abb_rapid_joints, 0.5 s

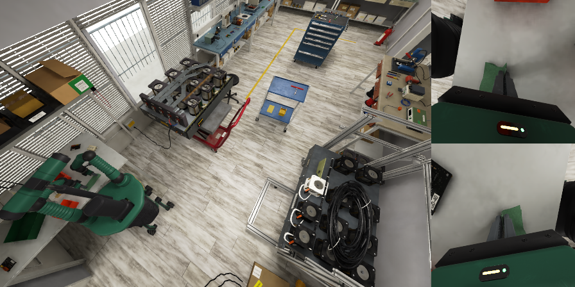R joints 21 30 49 112 -28 52 -56, 431 -65 874, -1 1 -100, -99 -15 1, 8. L joints 11 21 34 118 -15 46 -49, 408 79 874, -1 -1 -100, 99 15 -1, 3. Torso joints 547. Base. Camera -977 -395 2426, 27 -40 -88, -85 -53 -2
T_ROB_R: MoveAbsJ [20.8,29.7,49.2,112.0,-27.6,51.6,-56.3], vmax, fine, tool0;
T_ROB_R: g_MoveTo 8.1;
T_ROB_L: MoveAbsJ [11.4,20.6,34.4,118.1,-15.2,46.1,-49.1], vmax, fine, tool0;
T_ROB_L: g_MoveTo 3.5;
Set_torso [547.2];
Set_base [0.0,0.0,0.0];

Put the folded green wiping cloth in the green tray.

T_ROB_R: MoveAbsJ [23.8,27.2,53.5,105.9,-24.8,60.1,-59.3], vmax, fine, tool0;
T_ROB_R: g_MoveTo 7.9;
T_ROB_L: MoveAbsJ [13.3,16.8,35.9,112.2,-11.8,54.8,-52.8], vmax, fine, tool0;
T_ROB_L: g_MoveTo 1.8;
Set_base [0.0,0.1,0.0];
